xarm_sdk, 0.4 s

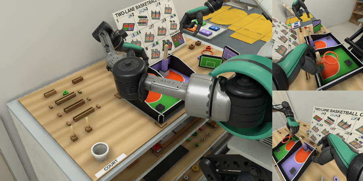R 502 -214 196, -22 60 -77, 94 34 0, 28, tips 15 17 124, 15 76 125, 6 44 74, -10 40 66, -22 40 59. L 515 74 120, -46 2 -89, 4 100 0, 29, tips 15 -16 124, 15 -77 126, 6 -43 74, -10 -40 66, -21 -39 60. Base. Camera -109 700 707, 57 -54 -62, -69 -72 0
right.set_servo_cartesian([501.7, -213.9, 196.2, 179.8, -39.8, 110.3])
right.set_gripper_position(246)
right.move_thumb(15.5, 17.1, 124.3)
right.move_index(15.2, 76.3, 125.2)
right.move_middle(6.5, 43.5, 74.4)
right.move_ring(-10.2, 40.5, 65.7)
right.move_little(-21.7, 39.6, 59.2)
left.set_servo_cartesian([515.1, 74.4, 120.0, 179.9, -27.3, 177.9])
left.set_gripper_position(257)
left.move_thumb(15.2, -16.1, 124.2)
left.move_index(14.7, -77.1, 125.6)
left.move_middle(6.1, -43.3, 73.9)
left.move_ring(-9.6, -40.1, 65.7)
left.move_little(-20.8, -39.3, 59.5)
base.move(0.0, 0.0, 0.0)

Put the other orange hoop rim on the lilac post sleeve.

right.set_servo_cartesian([501.6, -213.8, 196.3, 179.8, -39.8, 110.3])
right.move_middle(5.7, 43.5, 74.5)
right.move_ring(-10.3, 40.9, 65.4)
right.move_little(-21.3, 39.5, 58.6)
left.set_servo_cartesian([524.5, 73.6, 139.2, 179.9, -27.3, 177.9])
left.set_gripper_position(262)
left.move_thumb(14.7, -15.6, 124.1)
left.move_index(14.7, -77.0, 125.6)
left.move_middle(6.1, -43.4, 73.6)
left.move_little(-20.6, -39.3, 59.7)
base.move(0.1, -0.2, 0.0)
